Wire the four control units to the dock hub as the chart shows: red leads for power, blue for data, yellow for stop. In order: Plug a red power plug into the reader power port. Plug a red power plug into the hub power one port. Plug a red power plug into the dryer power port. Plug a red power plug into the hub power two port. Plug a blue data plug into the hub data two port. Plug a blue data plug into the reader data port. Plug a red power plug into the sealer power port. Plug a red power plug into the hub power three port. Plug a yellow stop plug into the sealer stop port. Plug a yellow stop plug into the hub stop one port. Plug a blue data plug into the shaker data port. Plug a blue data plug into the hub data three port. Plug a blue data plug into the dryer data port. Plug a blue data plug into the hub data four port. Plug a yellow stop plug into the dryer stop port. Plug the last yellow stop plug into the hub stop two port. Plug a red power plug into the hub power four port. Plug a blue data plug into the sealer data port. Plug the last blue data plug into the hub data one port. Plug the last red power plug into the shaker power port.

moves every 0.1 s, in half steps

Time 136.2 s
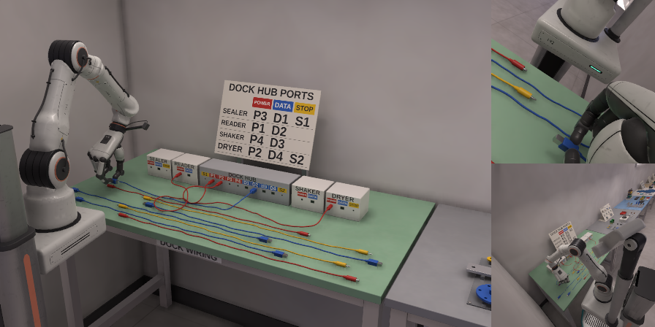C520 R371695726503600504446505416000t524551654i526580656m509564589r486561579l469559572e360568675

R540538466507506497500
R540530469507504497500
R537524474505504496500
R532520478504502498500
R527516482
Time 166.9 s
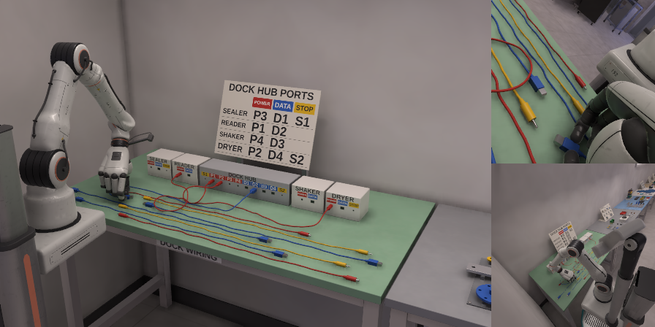C520 R383707716500600501497501400001t524550655i526583657m509562601r486557590l470556581e360570678

Rt503523488i504479488m500500496r500501497l500501497
Rt504524487i505477486m500500495l501501496
Rm500500496r500501496l501501497
Rm500500496r500501496l501501497
Rm500500496r500501496l500501497
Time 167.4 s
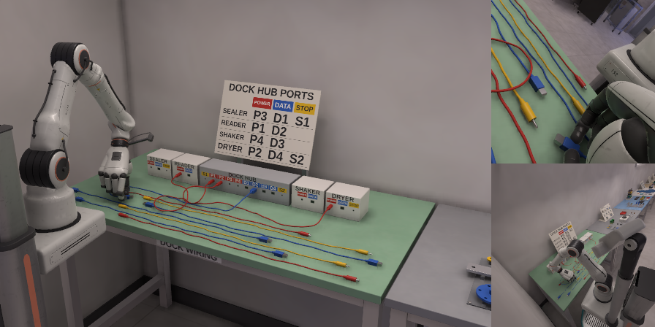C520 R383707716500600500497500400000t524551654i526582656m509562597r486558586l470557578e360570678

Rt503524487m500500496r499501496l500501497
Rm500500496r499501496l500501497
hold
R501496498m500501497r500502498l500501498
R501490498
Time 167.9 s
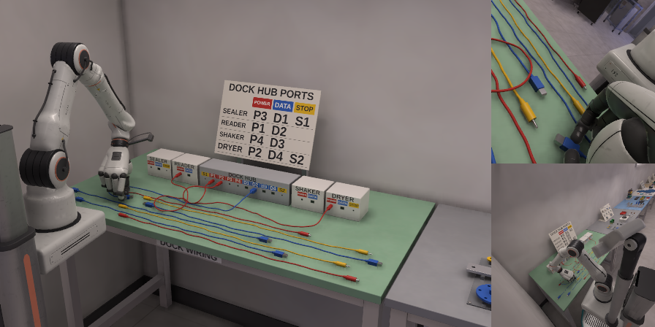C520 R383707716500600500497500400000t524551654i526582656m509562590r486560580l469559573e360570678

R499478497m500502499r500502499
R499466497
R499450497
R500438500
R500436500
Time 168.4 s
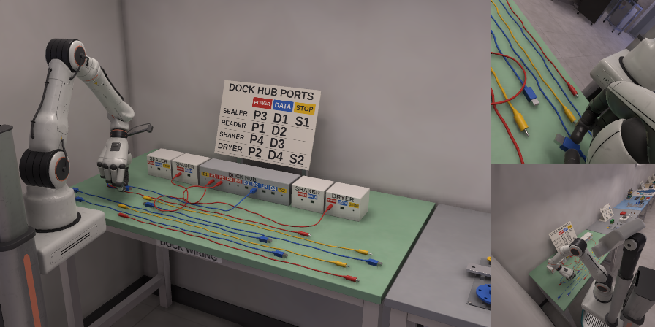C520 R383698716500600501497501400001t524551654i526582656m509564589r486561580l469560572e359566672

R501442498
R499458497
R501474498
R500488500
hold
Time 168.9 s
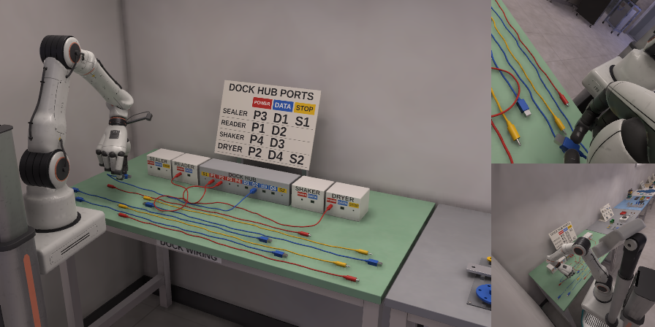C520 R383686716500600501497501400001t524551654i526582656m509564589r486561580l469560572e357563666

hold
hold
hold
B499493500
B497480500
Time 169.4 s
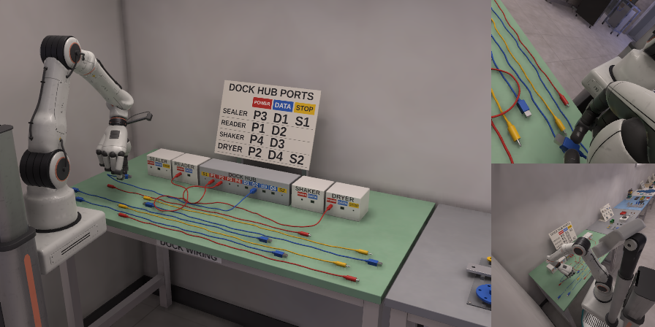C520 R384686715500600500497500400001t524551654i526582656m509564589r486561580l469560572e358563666

B495465500
B494453500
B492445501
B492443501
B492445500
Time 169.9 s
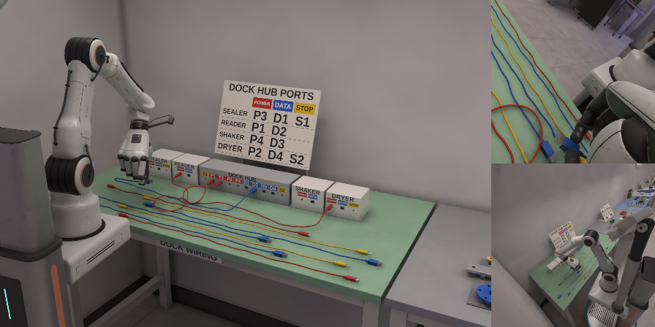C520 R406686703500600500498500400001t524551654i526582656m509564589r486561580l469560572e380563654

B493451500
B495461500
B497476500
hold
hold
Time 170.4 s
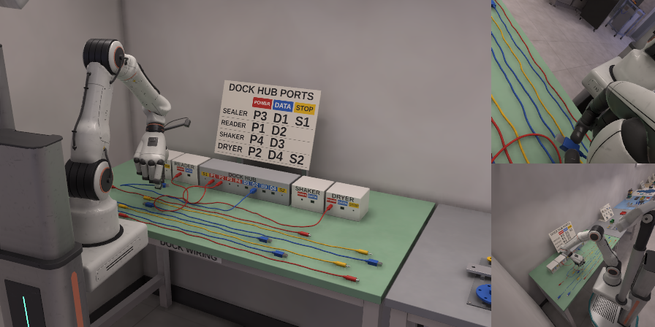C520 R422686694500600501497501400001t524551654i526582656m509564589r486561580l469560572e395563645

hold
hold
hold
hold
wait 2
R501500503501496498500
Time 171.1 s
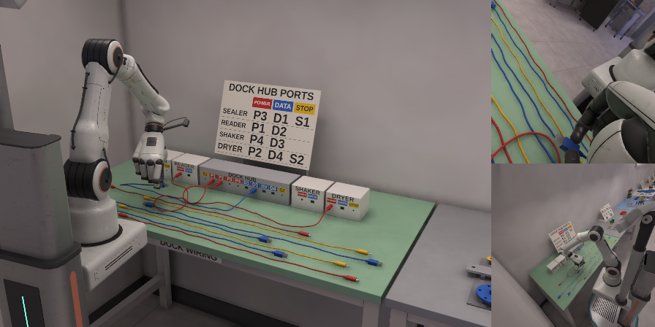C520 R421686694500600500498500400001t524551654i526582656m509564589r486561580l469560572e395563645

R502504508499490497500
R502508516501482496500
R504512522502476494500
R505512528500470493500
R507510533501466491500
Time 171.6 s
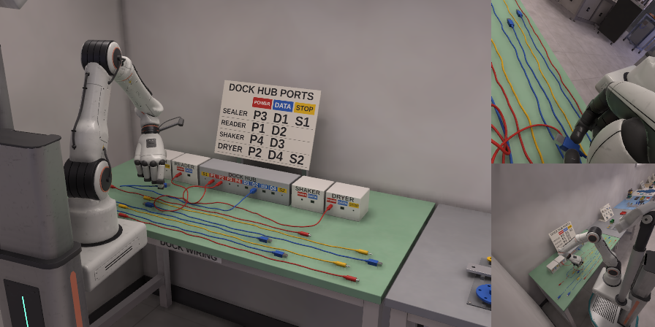C520 R422689699504600501516500401001t524551654i526582656m509564589r486561580l469560572e393565649

R506506538504464491500
R506504538504466491500
R508502539504466491500
R509502537506464492500
R510502536506464492500
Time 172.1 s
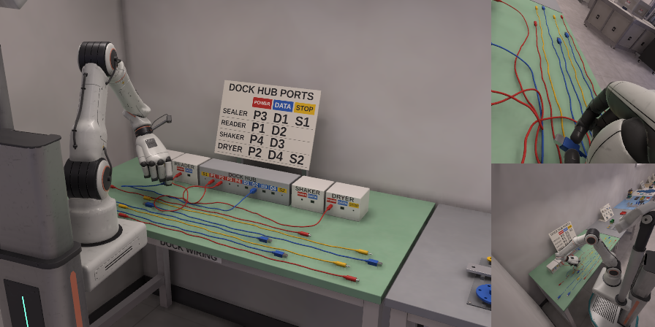C520 R424691711511599506547500412001t524551654i526582656m509564589r486561580l469560572e389566651

R508504532506464492500
R505508528507464493500
R506510523510466492500
R508512524510466492500
R506512523507466493500
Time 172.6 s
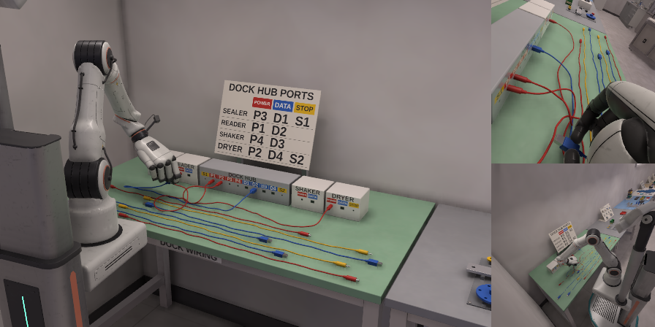C520 R426693720515598516574500432001t524551654i526582656m509564589r486561580l469560572e386565649

R505510521506468494500
R506508516508472496500
R505504511507480497500
R503502507504488498500
hold
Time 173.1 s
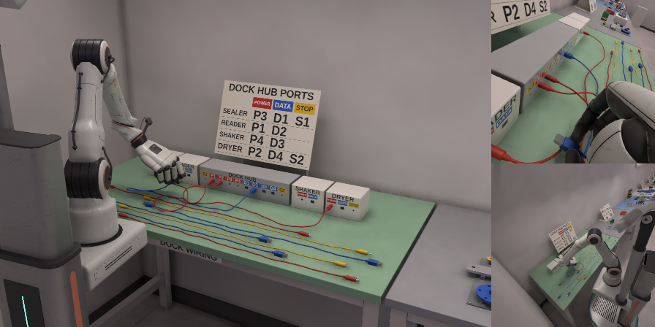C520 R427696725514596524587500451001t524551654i526582656m509564589r486561580l469560572e386564647

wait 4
R502500497
hold
hold
R501498498
hold
hold
R504498505497500505500
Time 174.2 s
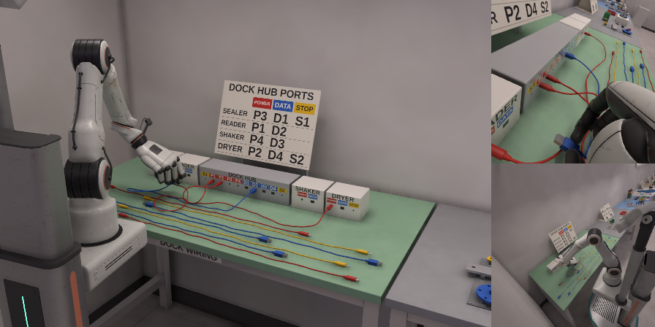C520 R427696725514596524587500451001t524551654i526582656m509564589r486561580l469560572e386564647

R508500513490500508500
R517504526481500511500
R521506536476500515500
R524508543473498518500
R524508543474498517500
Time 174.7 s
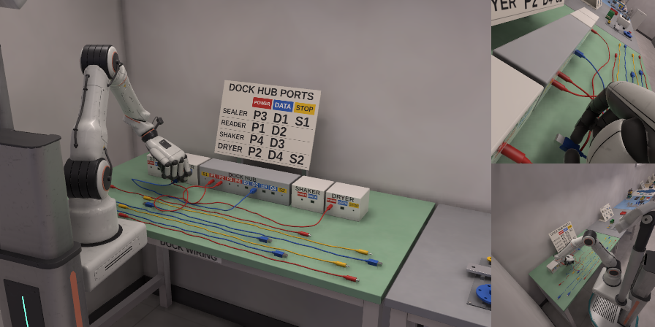C520 R431697732502600506587501451001t524551654i526582656m509564589r486561580l469560572e390570658

R521506536479500513500
R517504528489500509500
R516500523
R512498518500498500500
R510498514
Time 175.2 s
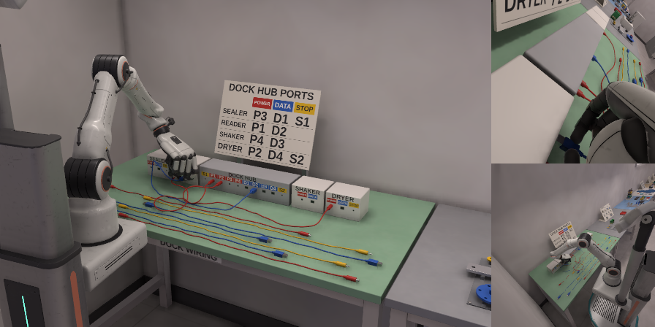C520 R435698739495600495587502451001t524551654i526582656m509564589r486561580l469560572e394578668

R508498513
R508498513
R508498510
R506498506
R503498502
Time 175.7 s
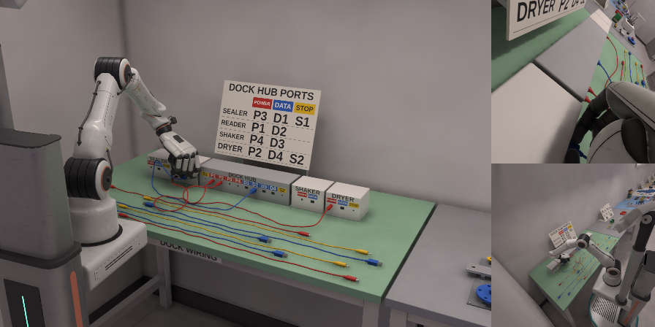C520 R437698743495600495587502452001t524551654i526582656m509564589r486561580l469560572e395580670

hold
hold
hold
hold
R502500501
hold
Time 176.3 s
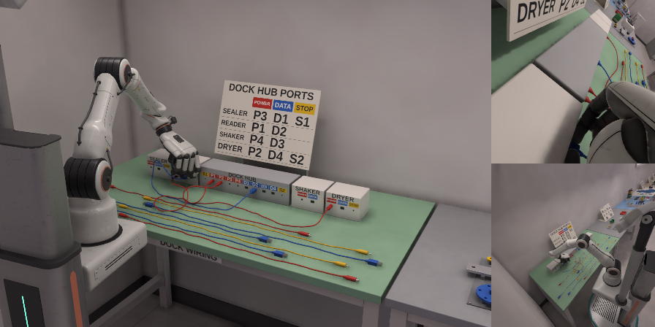C520 R437698743496600495587502452001t524551654i526583656m509564589r486561580l469560572e395581670

R503500499
R504498501
R503496502
hold
R501498503
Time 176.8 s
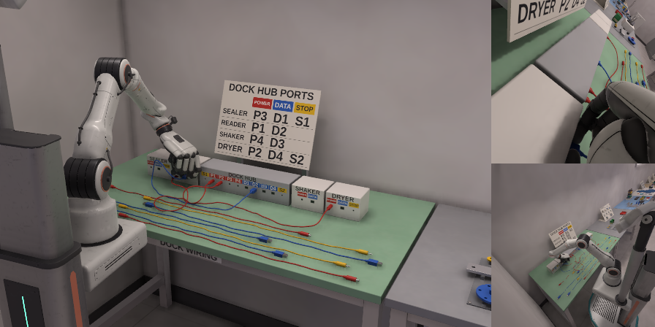C520 R437698743496600495587502451001t523551654i525583656m509564589r486561580l469560572e395581670

R499498504
R502498504
R504498505
hold
hold
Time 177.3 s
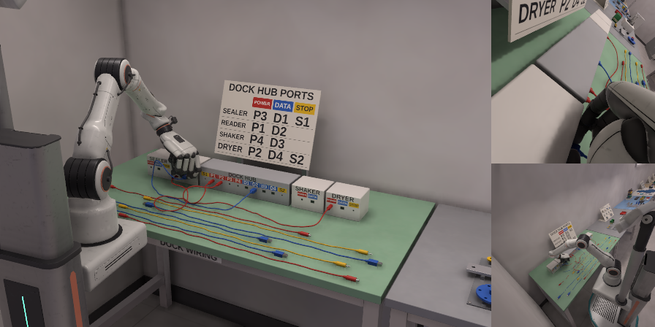C520 R437699743496600495587501451001t523551654i525583656m509564589r486561580l469560572e395581670

R504498505502500501500
R506498506
R506498509502502501500
R505498513502504501500
R506498516502504501500
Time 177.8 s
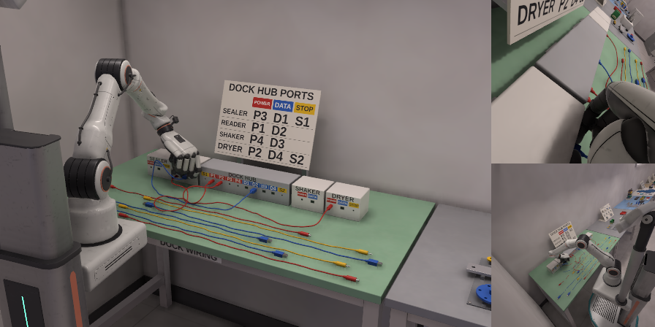C520 R438699744495600496586502449001t522551654i525583657m509564589r486561580l469560572e395582671

R508498517503504502500
R509496518
R509496518503502502500
R508496517
R508496517502500501500
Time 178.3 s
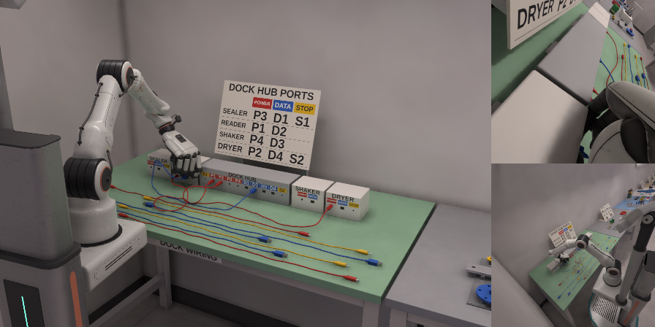C520 R438699746494600498584504446000t518552654i525583657m509564589r486561580l469560572e396583672

hold
hold
hold
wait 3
R503496507
R502498501
